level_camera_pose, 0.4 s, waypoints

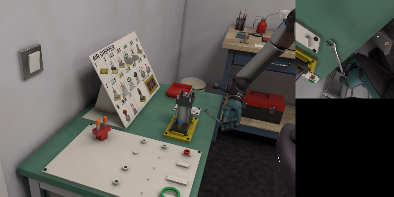R 343 592 961, -41 0 -91, 0 100 0, 11, tips 15 28 124, 15 65 125, 7 44 74, -10 40 66, -21 39 59. Base. Camera 588, 3 46 89, 100 -6 0
R586648490459500409500600500011t500500500i500500500m500500500r500500500l500500500 B500500500

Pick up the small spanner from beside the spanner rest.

R586648490459500409500600500003t500506500i500492500
